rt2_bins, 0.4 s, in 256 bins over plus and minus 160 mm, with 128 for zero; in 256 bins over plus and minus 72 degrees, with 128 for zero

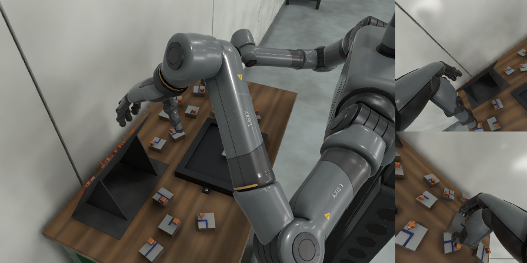R 574 -195 92, 1 0 -100, 99 12 1, 41, tips 17 19 123, 26 76 125, 6 77 125, -13 42 57. L 493 353 375, 0 0 -100, -100 0 0, 96, tips 17 13 122, 29 -106 123, 6 -107 125, -18 -107 121. Base. Camera 194 770 836, 30 -65 -70, -91 -41 -1

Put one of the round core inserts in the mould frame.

0 68 197 128 128 128 174 185 128 128 128 128 128 128 128 128 128 128 128 128 128 128 128 128 128 128 0 128 128 128 128 128 128 128 128 128 128 128 128 128 128 128
